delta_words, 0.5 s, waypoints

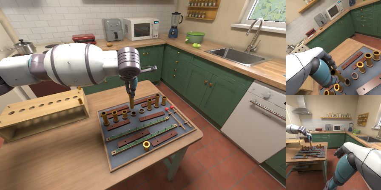R 597 219 21, -55 83 7, -10 -15 98, 119, tips 21 -13 152, 30 130 154, 6 130 155. L -64 383 513, 0 100 0, 30 0 -95, 23, tips 22 -36 153, 34 -79 154, 9 -81 154. Base. Head 15 38. Camera 1371, 0 61 79, 100 0 0

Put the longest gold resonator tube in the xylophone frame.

R right 0t500500500i500500500m500500500 L left 82 up 89 near 14 tipaway 0 close 15t500488497i499504499m500507498 B500500500
